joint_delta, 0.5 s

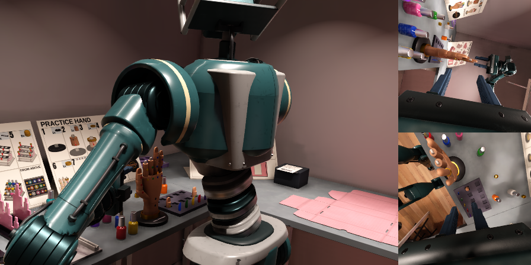R joints 111 58 -106 125 -79 85 -14, 365 -216 261, 0 1 -100, 98 -20 0, 30. L joints -13 52 -36 130 137 -17 -19, 291 43 183, 38 -93 0, 0 0 100, 56. Torso joints 454. Base. Camera -479 772 527, 58 -79 -18, -79 -60 7

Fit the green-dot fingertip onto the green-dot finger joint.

R462639432473409466338500 L501501500502500501501500 T499
